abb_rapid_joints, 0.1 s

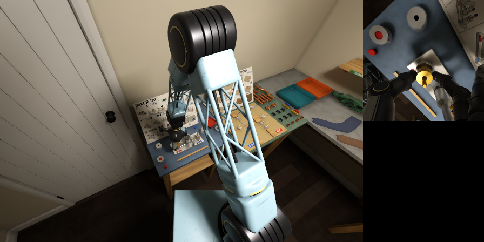R joints -30 37 -3 126 7 17 32, 514 243 67, 0 1 -100, 98 -18 0, 31, tips 0 -26 176, 30 119 162, 0 28 180, -30 125 157. Torso joints 580. Base. Camera 16 205 907, 64 1 -77, 1 -100 0
MoveAbsJ [-30.4,37.3,-2.8,125.6,7.0,17.0,32.0], vmax, fine, tool0;
g_MoveTo 30.8;
Set_thumb [0.0,-25.8,176.1];
Set_index [30.3,119.2,161.9];
Set_middle [0.0,28.3,180.4];
Set_ring [-30.3,124.7,156.9];
Set_torso [580.4];
Set_base [0.0,0.0,0.0];

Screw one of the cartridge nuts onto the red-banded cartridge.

MoveAbsJ [-30.4,37.4,-2.9,125.5,6.9,17.0,31.9], vmax, fine, tool0;
g_MoveTo 15.8;
Set_thumb [0.0,-22.6,174.7];
Set_index [30.3,121.5,160.2];
Set_middle [0.0,18.2,177.9];
Set_ring [-30.3,125.4,156.8];
